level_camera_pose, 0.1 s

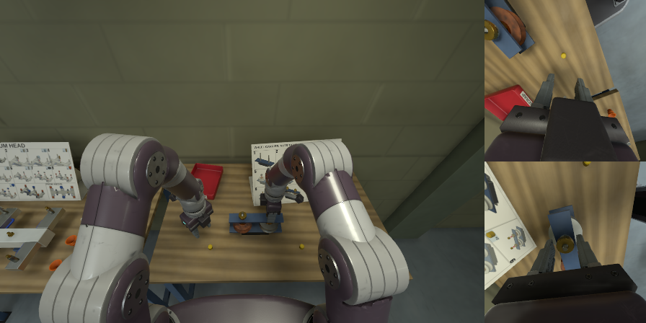R 112 703 429, 0 100 1, -4 1 -100, 43. L -144 665 347, 1 100 1, -65 1 -76, 43. Base. Camera 834, 0 70 72, 100 0 0
R528676357500600501496501400043 L464666337501600501435501424043 B500500500

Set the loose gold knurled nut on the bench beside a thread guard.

R528676357500600501452501412043
